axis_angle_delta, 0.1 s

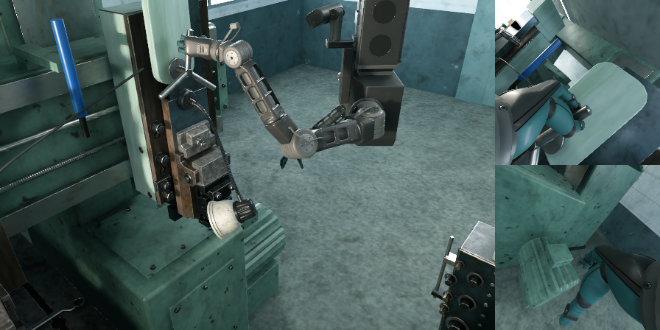R 300 -454 999, 0 0 -100, 100 0 0, 96, tips 15 -12 123, 21 106 124, 4 106 125, -13 107 122. L 681 253 1934, 45 -89 -6, -89 -44 -14, 6, tips 15 -36 123, 23 -56 124, 5 -58 124, -13 -61 121. Base. Camera 363 1672 2291, 8 -85 -51, -100 -7 -3

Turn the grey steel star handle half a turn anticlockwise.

right position: 0.0 0.0 0.0
left position: 1.1 2.1 0.2; rotation: -0.78 0.62 0.05 10.0; gripper: 0.1; thumb: 0.4 -3.1 -1.5; index: -0.3 1.8 -0.8; middle: 0.0 0.8 -0.4; ring: 0.1 0.6 -0.2
base: 0.0 0.0 0.0
